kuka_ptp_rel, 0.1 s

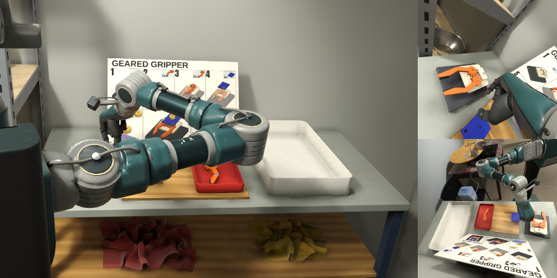R joints 124 88 -117 119 79 -62 24, 476 -327 92, 1 -2 -100, 98 18 1, 23, tips 15 20 124, 15 73 125, 6 43 74, -10 41 66, -22 39 60. Torso joints 584. Base. Camera -683 12 656, 80 -45 -41, -46 -89 7

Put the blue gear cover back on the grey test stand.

PTP_REL {A1 -0.79, A2 0.66, A3 0.61, A4 -2.99, A5 7.79, A6 -0.46, A7 -14.02}
GRIP(23.0)
